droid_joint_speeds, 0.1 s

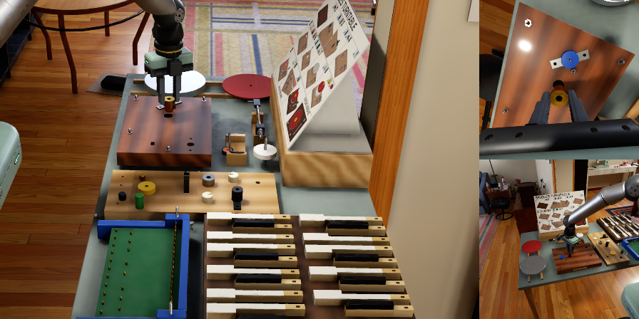R joints -37 41 8 92 -7 48 -69, 462 379 860, 0 0 -100, 89 45 0, 29. Torso joints 485. Base. Camera 544 -1274 1673, 5 86 -51, 100 -3 5

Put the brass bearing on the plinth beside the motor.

[-0.01, 0.04, 0.00, 0.01, -0.01, -0.04, 0.01, 1.00, 0.000, 0.000, 0.000, 0.00]
